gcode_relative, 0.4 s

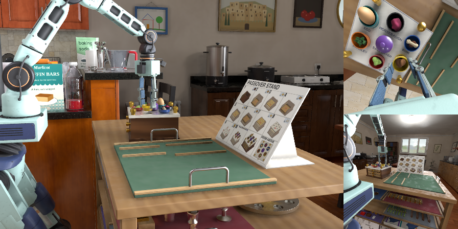R 522 118 163, 0 0 -100, 64 -76 0, 49. Base. Camera 283 -1373 376, 22 96 -17, 97 -23 1

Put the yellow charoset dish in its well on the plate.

G91 G1 X0.2 Y1.4 Z-14.2 A0.0 B0.0 C0.0 S40.2
